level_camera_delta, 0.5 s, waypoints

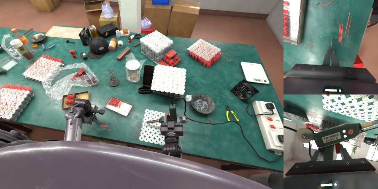R 171 675 287, 16 23 96, -95 30 9, 54. L -306 797 301, 0 100 1, -18 1 -98, 5. Base. Head 12 58. Camera 1567, 0 85 53, 100 0 0

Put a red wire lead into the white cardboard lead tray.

R500499499500500500490 L528497452500498500503 B500500500 E500500
